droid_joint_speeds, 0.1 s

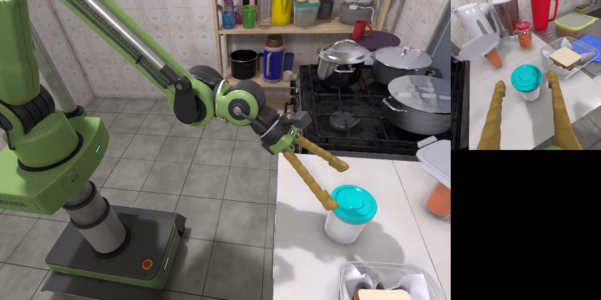R joints 7 30 135 -16 36 -161, 913 -155 151, 77 -26 -58, -32 -95 1, 96. Torso joints 235. Camera 774 -528 594, -17 70 -69, 98 17 -7

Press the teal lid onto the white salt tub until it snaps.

[-0.04, -0.32, -0.08, -0.05, 0.01, 0.06, 0.00, 0.000]
